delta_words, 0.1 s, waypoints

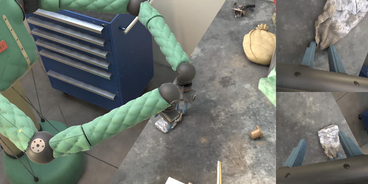R 18 1201 895, -13 98 15, -62 -19 76, 70. L 105 1293 1024, -12 97 -22, -88 0 48, 28. Camera 1310, -5 75 66, 100 7 0

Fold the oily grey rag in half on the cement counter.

R down 1 away 1 tipaway 0 L right 1 up 2 tipaway 0
